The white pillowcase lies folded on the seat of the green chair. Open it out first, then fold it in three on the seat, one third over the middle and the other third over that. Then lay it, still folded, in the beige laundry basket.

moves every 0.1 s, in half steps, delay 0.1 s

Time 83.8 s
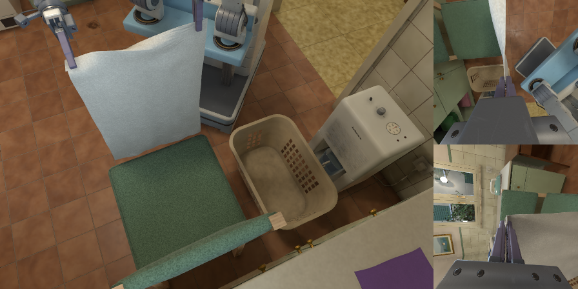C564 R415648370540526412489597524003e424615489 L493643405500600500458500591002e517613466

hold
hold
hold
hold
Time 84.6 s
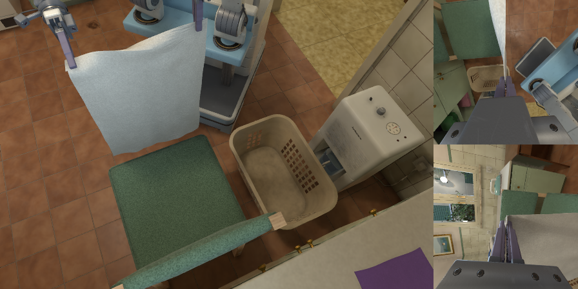C564 R415648370540526412489597524003e424615489 L493643405500600500458500591002e517613466

hold
hold
hold
hold
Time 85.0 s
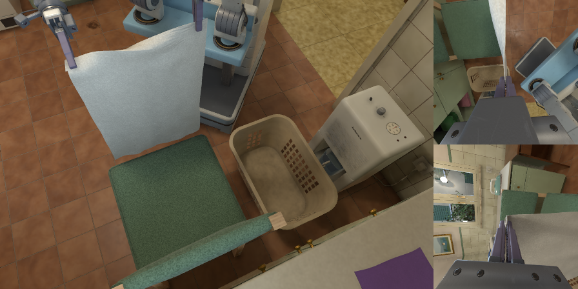C564 R415648370540526412489597524003e424615489 L493643405500600500458500591002e517613466

hold
hold
hold
hold
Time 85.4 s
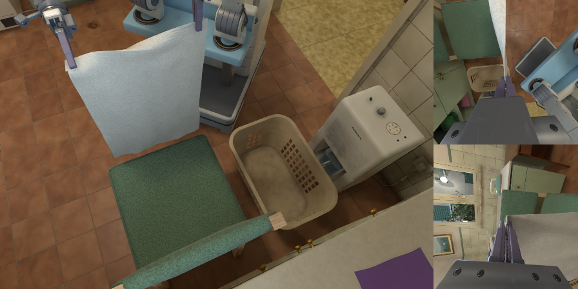C564 R415648370540526412489597524003e424615489 L493643405500600500458500591002e517613466

hold
hold
R490538515 L494532515
R483578526 L488564528
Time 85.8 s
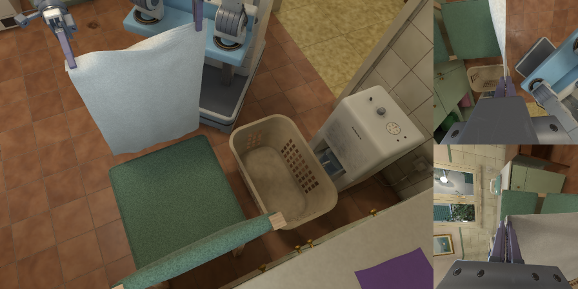C564 R415648370540526412489597524003e424615489 L493643405500600500458500591002e517613466

R481606525 L488588528
R489612510 L494592515
R502602484 L508588487
R514592458 L521580459
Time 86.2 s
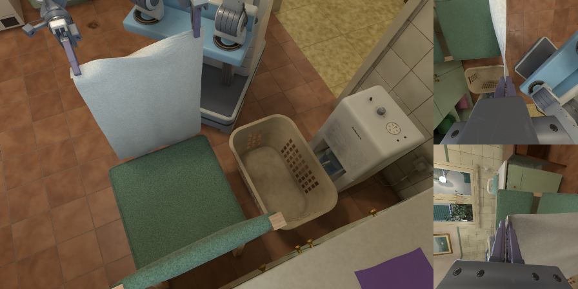C564 R413661373540526412489597524003e422616487 L492654409500600500458500591002e520612472

R529578428 L535572429
R539570404 L546564405
R546562389 L554560390
R551558382 L559558381
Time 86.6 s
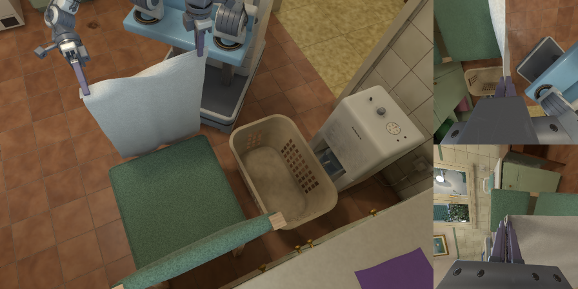C564 R417674364541526412489597524003e419620477 L495665400499600501458499591002e519612469

R552558380 L560558379
R554556378 L562558377
R552556378 L562558377
R552556378 L562558377
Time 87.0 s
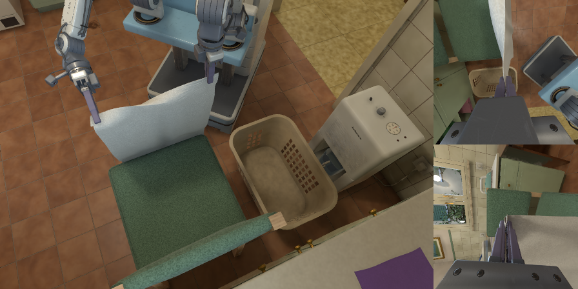C564 R425683347541526413489596524003e419628462 L503674382499600501458499591002e517615454

R552556380 L562558377
R552558380 L562560377
R551560382 L560562379
R549564384 L559568385
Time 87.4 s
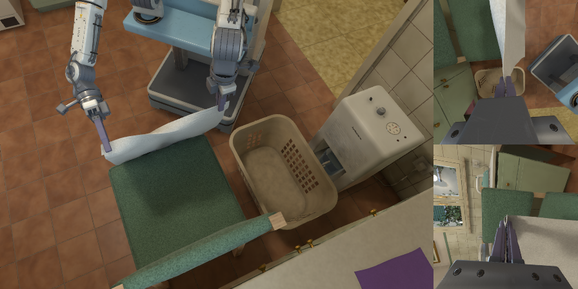C564 R433691329541526413489596524003e421640448 L512683364499600501458499591002e518622436

R544574395 L553576396
R540584406 L548586409
R532600423 L538600426
R526612438 L531612445
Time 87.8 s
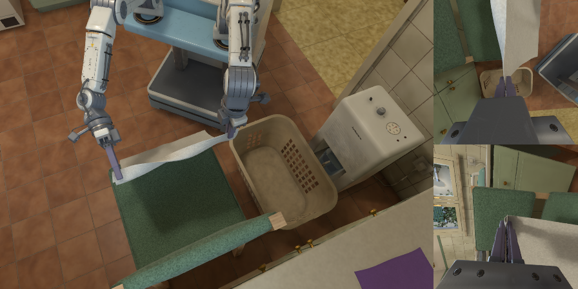C564 R440702312541527413489596524003e424657435 L519694347499600501458499591002e521634420

R516626455 L521624463
R508634471 L515634478
R504640483 L511640488
R499636492 L508636497
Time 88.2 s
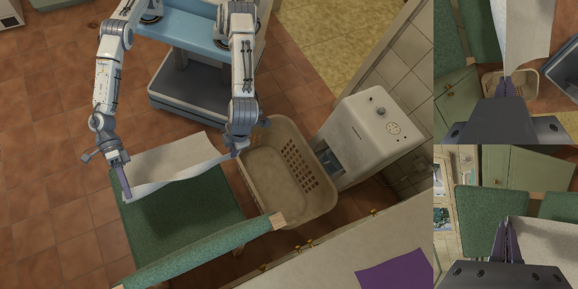C564 R444720304540526412489596524003e426677428 L523712340499600501458499591002e522642413

R498602498 L504602501
L504560503
R496524501
L504508501
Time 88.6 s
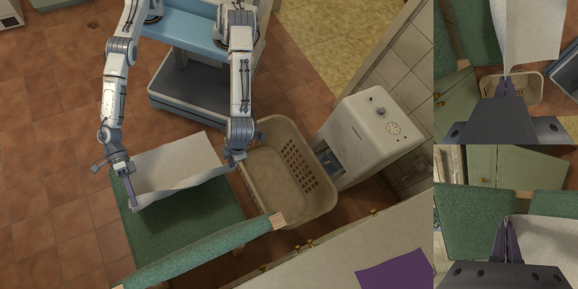C564 R445738304540526412489597524003e426691426 L523729339499600500458499591002e522645410

hold
R498500498
hold
hold
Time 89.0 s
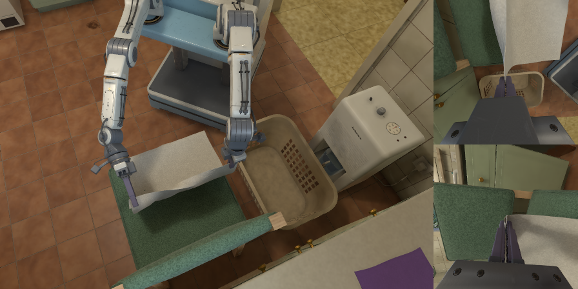C564 R444738304540526412489597524003e426692426 L523730340499600500458500591002e522645410

hold
hold
hold
hold
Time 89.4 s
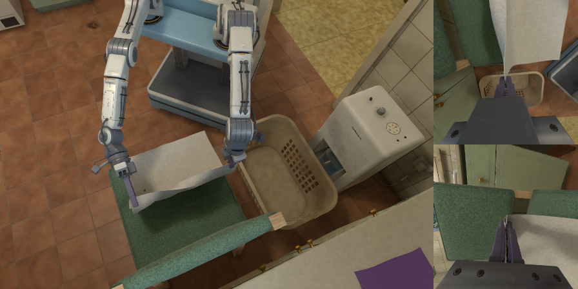C564 R445739304540526412489597524003e426692426 L523730340499600500458500591002e522646410

hold
hold
hold
hold
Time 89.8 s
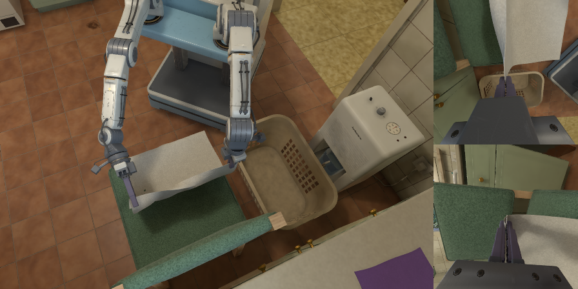C564 R445739304540526412489597524003e426692426 L523730340499600500458500591002e522646410

hold
hold
hold
hold
hold
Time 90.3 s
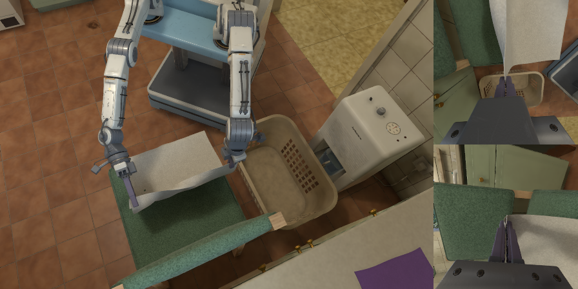C564 R445739304540526412489597524003e426692426 L523730340499600500458500591002e522646410

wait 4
R488510518 L493514523493500495500
R481522539502500502500 L482530547485500492500
R472532558504500501500 L471544569478500489500
R471536567506500503500 L468550577476500489500
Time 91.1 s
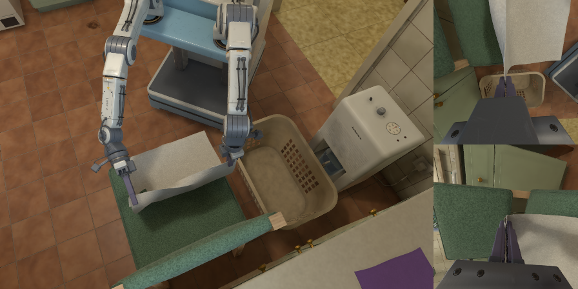C564 R443741307540527412489596524003e425690427 L521733343501600496458504591002e521643412

R471542569506502503500 L466554579474500487500
R471544567508502503500 L466556579474500487500
R472548564509500505500 L468560575472500488500
R474548560509500505500 L469562571472500488500
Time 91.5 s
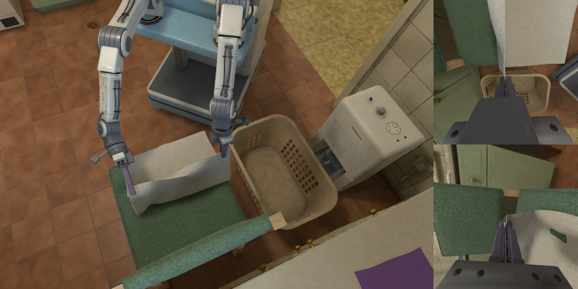C564 R439747317539531413488595528003e423681428 L516741355508598483459519589002e517633421

R479546551509500505500 L472558560476500489500
R483538541506500503500 L474550550479500493500
R486534532506500503500 L479542539483500494500
R487530526506500503500 L482538535485500494500
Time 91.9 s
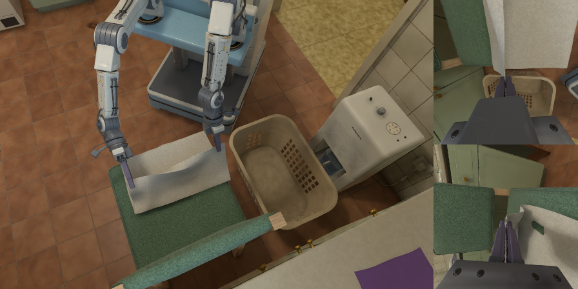C564 R436754325539535415485594532003e420678429 L513750364514594470460533586002e512630425

R489530524 L484538530485500494500
R489532522506500503500 L486540528485500492500
R491532521 L487540524483500492500
R491532521506500503500 L487540522481500492500
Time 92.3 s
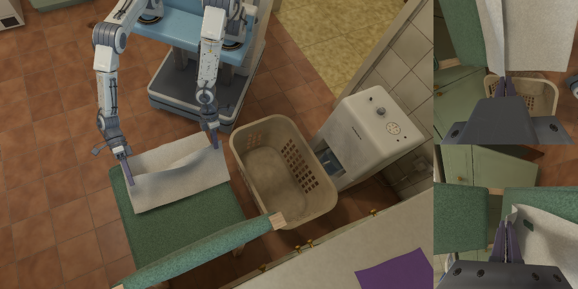C564 R434759328538538416484592535003e419678429 L510756369518591463462541583002e508632424

R489542524508500503500 L487552524477500491500
R489554524511500505500 L485568526470500488500
R489566524511500505500 L483584526464500487500
R489570522511500505513 L483590522462502485514
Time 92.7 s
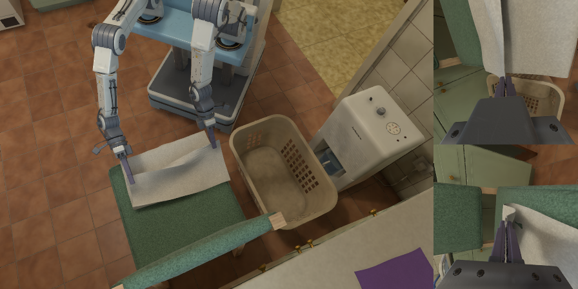C564 R432765332538543418482590539003e418680429 L509765373524585453465553577002e501638420

R492556517509500505500 L484570518468502490500
R494534513
R495512511 L493512511
R494500515 L494498513
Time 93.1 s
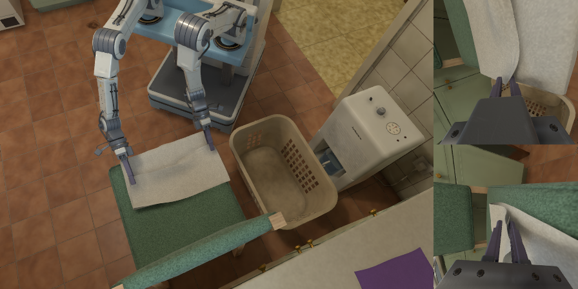C564 R431773334537547420480588542016e417684428 L507775375528575440469566568016e489653412

R488492528 L489488524
R480486543 L483480537
R473476556 L480470543
R470466565 L482464543
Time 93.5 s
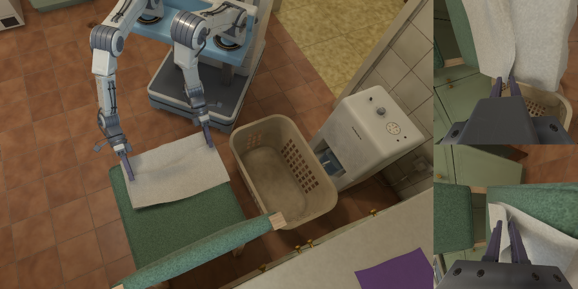C564 R429772339536547420480588543016e416682429 L505773379527575439469567568016e486653414

R475470554 L486468530
R485480536
L497490508
hold
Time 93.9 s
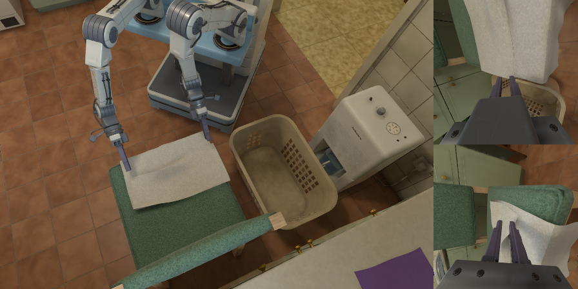C564 R425768346536547420480588543016e412674432 L503769384527575439469567568016e483648419

hold
L500500500
R502500500500500500516
R526502511
R558504523
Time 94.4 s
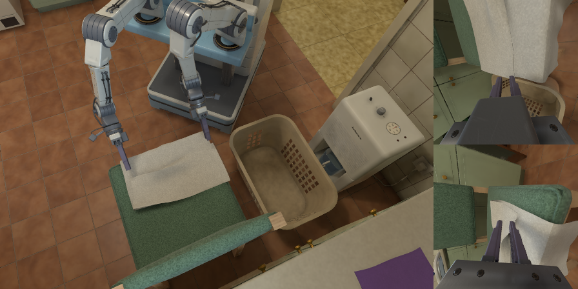C564 R425768347536547420480588543022e412674432 L503769384528575440469566568016e483648420

R587508531
R601512529
R598516509
R589520488
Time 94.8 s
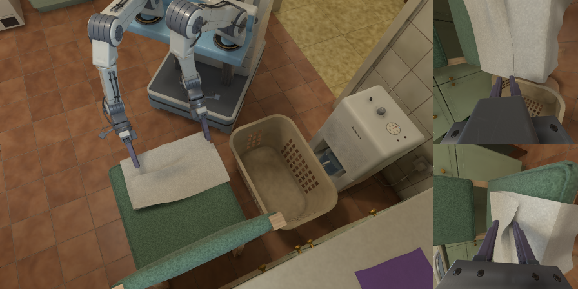C564 R436769351536547420480588543032e418672431 L503769384528575439469566568016e483648420

R570520464
R552516453
R531510458
R517506474
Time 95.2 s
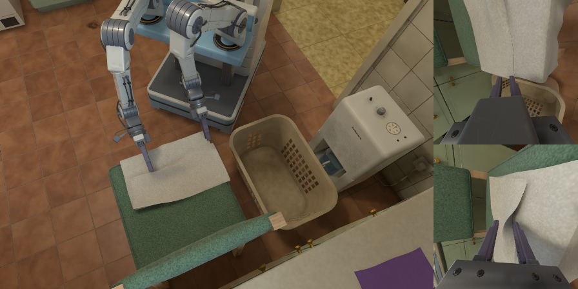C564 R448772347536547420480588543032e427675429 L503769384528575440469566568016e483648420

hold
R504500497500500500468
R500500500
hold
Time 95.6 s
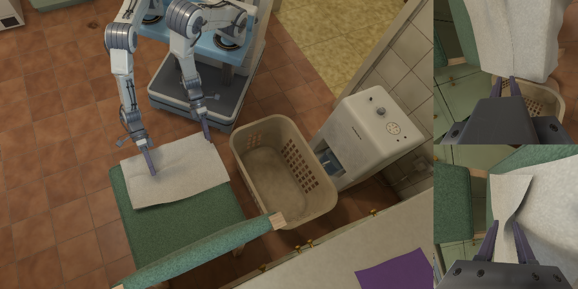C564 R450773344536547420480588543026e429677428 L503769384528575439469566568016e483648420

hold
R500498500
R501482496497494508500
R505460491492488517500
